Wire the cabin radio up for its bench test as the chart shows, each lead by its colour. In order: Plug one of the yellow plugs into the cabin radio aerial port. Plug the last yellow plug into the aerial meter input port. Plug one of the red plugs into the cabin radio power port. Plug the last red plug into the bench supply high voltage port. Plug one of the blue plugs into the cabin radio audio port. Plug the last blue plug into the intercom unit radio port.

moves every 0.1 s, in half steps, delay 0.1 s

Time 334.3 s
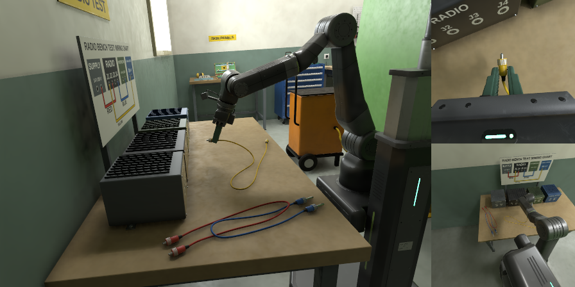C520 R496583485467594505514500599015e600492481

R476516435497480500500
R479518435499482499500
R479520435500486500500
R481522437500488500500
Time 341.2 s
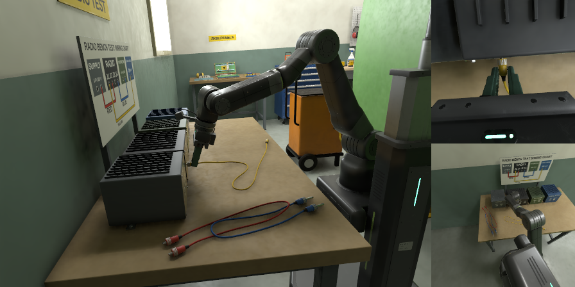C520 R478591456468595497491500600015e583502470

hold
R493498502
hold
hold
R493498502
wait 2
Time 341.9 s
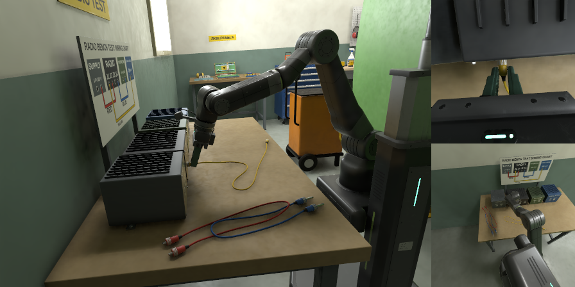C520 R478591456468595497491500600015e582502469

R496498501
hold
R499498501
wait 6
R501498501
R503498503
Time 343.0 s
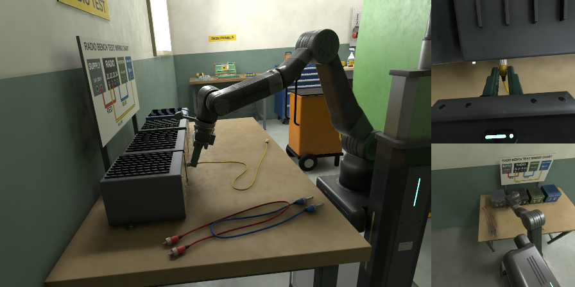C520 R478591456467594497491500600015e583502470

R504498501
R506498503
hold
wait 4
R504498501500500500514
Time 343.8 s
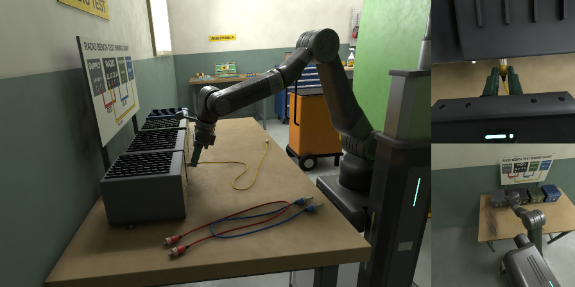C520 R478591456466594497491500600015e583502470

R504496501500500500513
hold
hold
hold
hold
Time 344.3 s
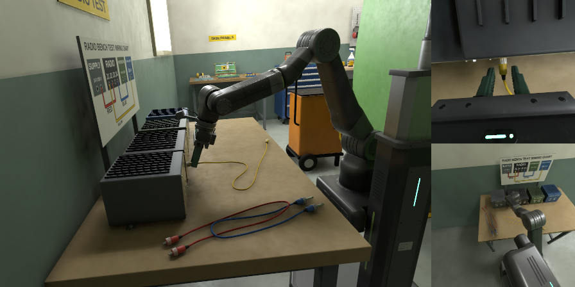C520 R478591456466594497491500600028e584501470

hold
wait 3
R503488503
R509474503
R516458504
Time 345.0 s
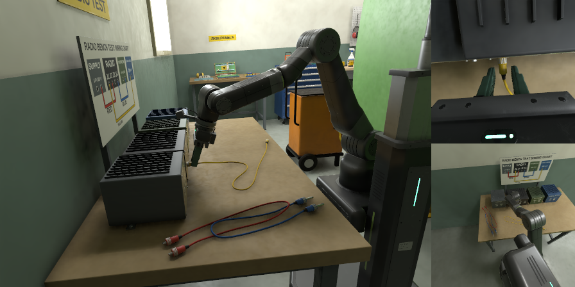C520 R479589456467594497491500600028e585501470

R524448504499502501500
R537448516499508501500
R549452530500516500500
R557462544500524500500
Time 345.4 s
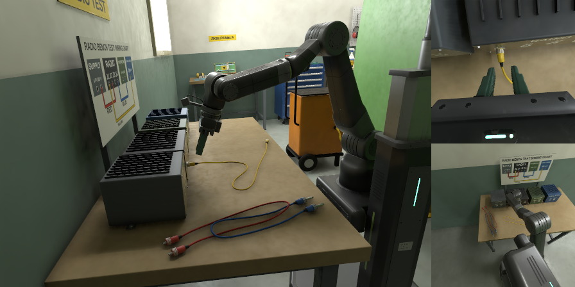C520 R486578459466594499497500600028e594495473

R560472553500530500500
R559478557500532500500
R557484556501532499500
R557490556501534499500
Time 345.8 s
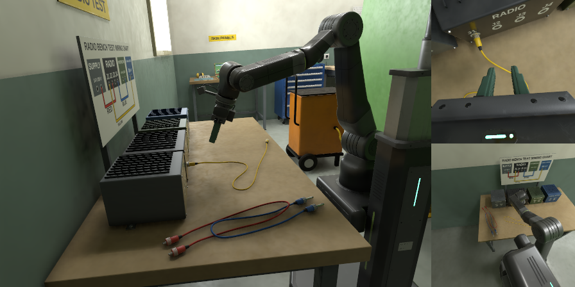C520 R497574469466594505517501599028e603491477

R557496553500534500500
R555500553500534500500
R552500553500534500500
R549502553500534500500
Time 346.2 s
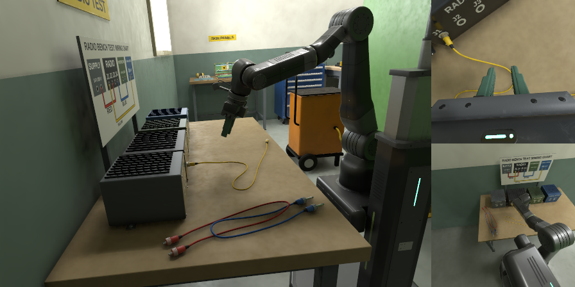C520 R510573482469594515544501590028e615487482

R547502552500534500500
R545504549500534497500
R545504549500534497500
R542502549500534500500
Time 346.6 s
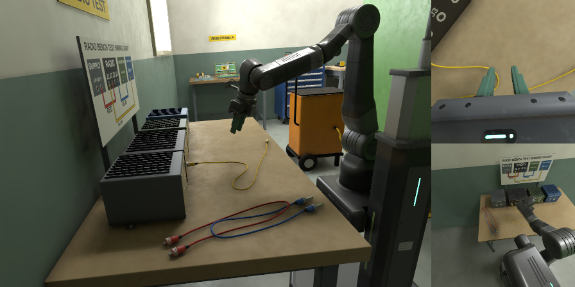C520 R518574491474594521563500578028e619486484

R543502547501534501500
R542504546500534500500
R539504543500534500500
R537506542500534500500
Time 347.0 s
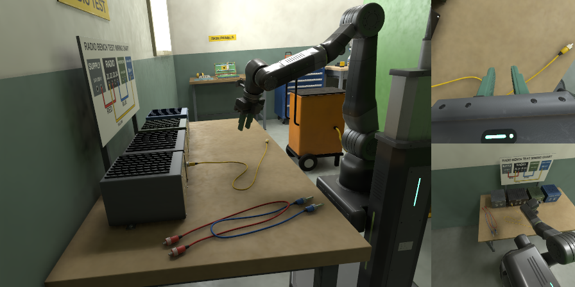C520 R527575501479594527581501559028e624485486

R539508540501534499500
R540510542501534499500
R537510542500534500500
R537510542500534500500
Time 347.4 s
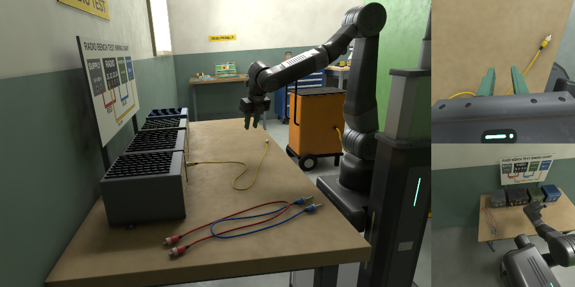C520 R536577511488594532594500533028e626484487

R537510542500532500500
R536514541500534500500
R536520538500534500500
R534524536500534500500
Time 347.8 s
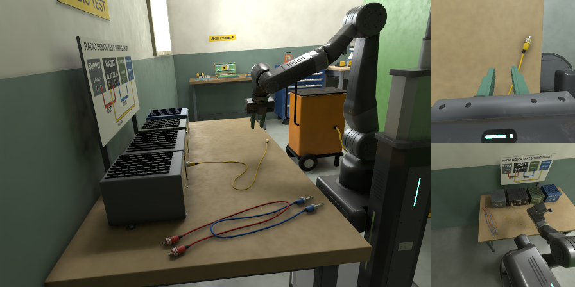C520 R543580519496594533599501512028e627484488

R534526536500534500500
R534530536501534499500
R533530535501532499500
R529528531500530500500
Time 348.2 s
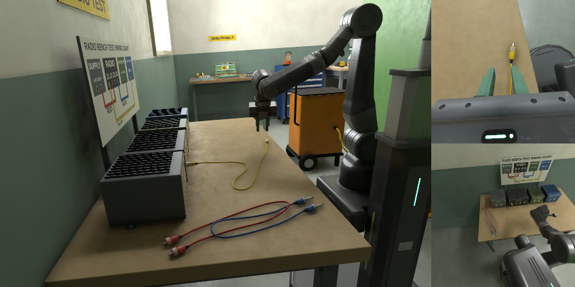C520 R550586527505594534599500486028e625485489

R524524527500526500500
R519516521500520500500
R513510515501514501500
hold
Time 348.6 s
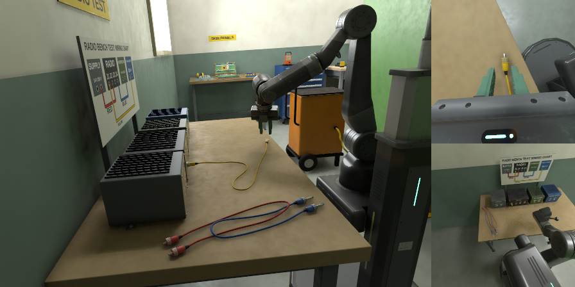C520 R554591532510594532595500469028e621485491

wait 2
R503500500
hold
R503504500
R501508499499498499500
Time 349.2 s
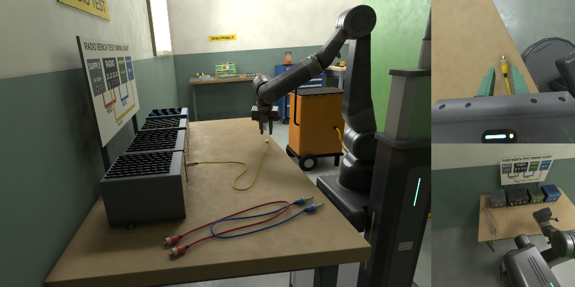C520 R554591532510594533595501467028e621485491

R501510499
R501510499500498500500
R504510499500498500500
R504510499500498500500
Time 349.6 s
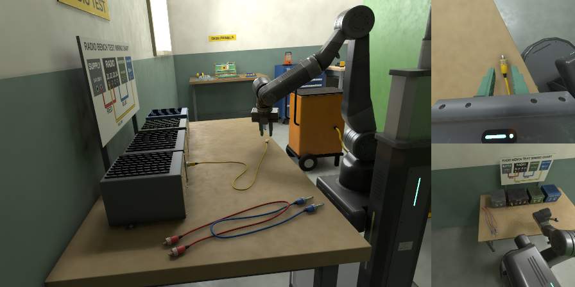C520 R554593532511594532595500469028e620485491

R503510500500498500500
R503510500500498500500
R503512500500498500500
R503512500
